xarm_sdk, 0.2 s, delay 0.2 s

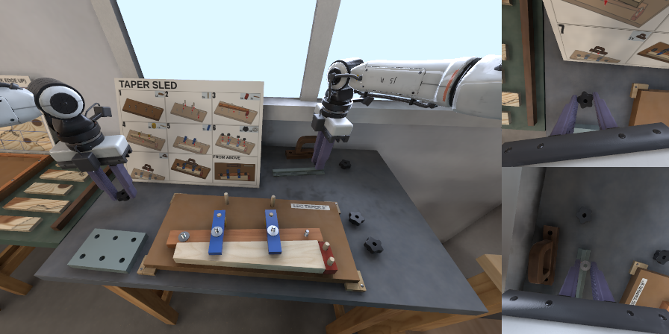R 611 -193 49, 0 0 -100, -99 -12 0, 23. L 469 356 44, 0 0 -100, 19 -98 0, 34. Base. Camera 154 3 439, 74 3 -67, 3 -100 0
right.set_servo_cartesian([610.8, -192.6, 48.7, 179.9, -0.1, -83.0])
right.set_gripper_position(151)
left.set_servo_cartesian([469.1, 355.6, 44.0, -180.0, 0.1, 10.8])
left.set_gripper_position(229)
base.move(0.0, 0.0, 0.0)

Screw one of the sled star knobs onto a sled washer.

right.set_servo_cartesian([532.2, -166.9, 65.7, 180.0, 0.0, -55.5])
right.set_gripper_position(0)
left.set_servo_cartesian([468.7, 355.7, 44.0, -180.0, 0.1, 10.9])
left.set_gripper_position(0)
